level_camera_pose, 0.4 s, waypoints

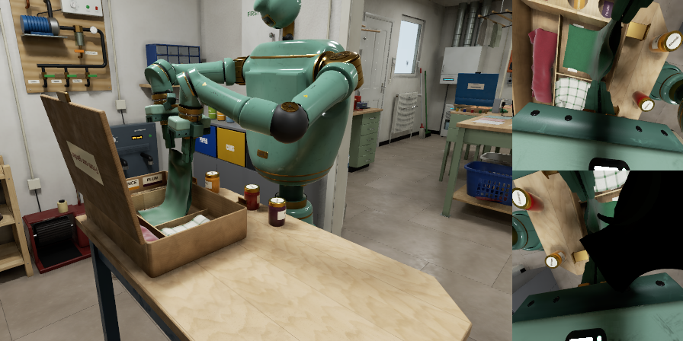R -263 227 994, 11 98 -14, -73 -1 -68, 2. L -194 248 912, -13 99 11, 73 2 68, 2. Base. Camera 438, 0 30 95, 100 -1 0
R434557498511598486427499432002 L451562478487599511573502568002 B500500500

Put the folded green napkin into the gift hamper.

R437568501513598488427501432000 L455573481489599513573499568002
